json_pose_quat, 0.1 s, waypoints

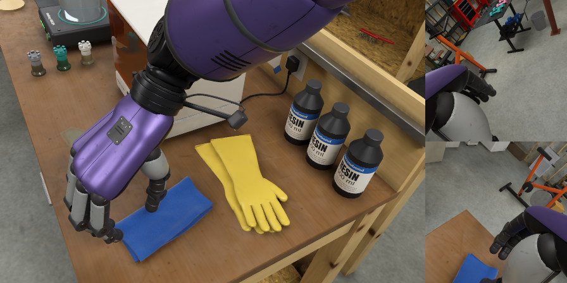R 640 -735 964, -4 -6 -100, 55 83 -7, 60, tips 26 39 217, 37 125 219, 7 125 219, -22 126 213, -48 130 191. L 768 -15 1038, 0 0 -100, -100 0 0, 168, tips 26 19 216, 37 -182 218, 7 -183 219, -22 -184 213, -49 -181 180. Camera 432 -368 1582, 13 -70 -70, -96 -26 8
{"right": {"position": [0.640, -0.735, 0.964], "rotation": [0.009, -0.288, -0.957, 0.034], "gripper": 0.060, "thumb": [0.026, 0.039, 0.217], "index": [0.037, 0.125, 0.219], "middle": [0.007, 0.125, 0.219], "ring": [-0.022, 0.126, 0.213], "little": [-0.048, 0.130, 0.191]}, "left": {"position": [0.768, -0.015, 1.038], "rotation": [0.000, 0.708, -0.706, 0.000], "gripper": 0.168, "thumb": [0.026, 0.019, 0.216], "index": [0.037, -0.182, 0.218], "middle": [0.007, -0.183, 0.219], "ring": [-0.022, -0.184, 0.213], "little": [-0.049, -0.181, 0.180]}}

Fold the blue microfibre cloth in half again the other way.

{"right": {"position": [0.640, -0.736, 0.960], "rotation": [0.008, -0.290, -0.956, 0.033], "gripper": 0.059, "thumb": [0.026, 0.041, 0.217], "index": [0.037, 0.123, 0.219], "middle": [0.007, 0.123, 0.219], "ring": [-0.022, 0.123, 0.213], "little": [-0.048, 0.127, 0.191]}, "left": {"position": [0.768, -0.016, 1.038]}}
